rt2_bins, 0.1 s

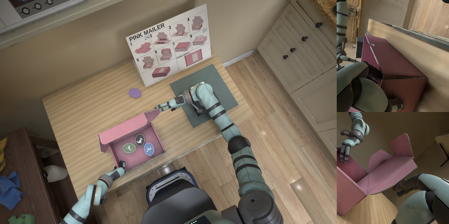R 518 -162 978, 11 61 -79, 14 78 61, 81, tips 13 -11 103, 18 89 104, 3 89 106. L 384 155 912, 51 -2 -86, 3 100 -1, 3, tips 10 -31 104, 17 -46 104, 0 -46 104. Base. Camera 262 -54 1940, 24 -12 -96, -45 -89 0

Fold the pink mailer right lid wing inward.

0 126 129 128 128 128 128 0 128 128 128 128 128 128 128 128 128 128 128 127 128 128 128 255 128 128 128 128 128 128 128 128 128 128 128 128
